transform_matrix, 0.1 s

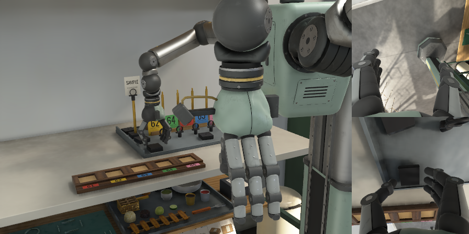R 387 -458 50, -2 -1 -100, -96 -27 2, 60, tips 0 -40 145, 23 38 146, 0 38 147, -23 38 147. L 333 450 284, 0 0 -100, 0 -100 0, 126, tips 0 76 145, 23 -74 147, 0 -74 147, -23 -74 147. Base. Camera 489 926 527, -13 -95 -27, -99 14 -3
right matrix: 0.270 -0.963 -0.017 0.387 -0.963 -0.270 -0.006 -0.458 0.001 0.018 -1.000 0.050; gripper: 0.060; thumb: 0.000 -0.040 0.145; index: 0.023 0.038 0.146; middle: 0.000 0.038 0.147; ring: -0.023 0.038 0.147
left matrix: 1.000 0.000 -0.002 0.333 0.000 -1.000 -0.001 0.450 -0.002 0.001 -1.000 0.284; gripper: 0.126; thumb: 0.000 0.076 0.145; index: 0.023 -0.074 0.147; middle: 0.000 -0.074 0.147; ring: -0.023 -0.074 0.147
base: 0.000 0.000 0.000

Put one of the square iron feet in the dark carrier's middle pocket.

right matrix: 0.270 -0.963 -0.016 0.387 -0.963 -0.270 -0.006 -0.457 0.001 0.017 -1.000 0.048; gripper: 0.061
left matrix: 1.000 0.000 -0.002 0.332 0.000 -1.000 -0.001 0.450 -0.002 0.001 -1.000 0.284
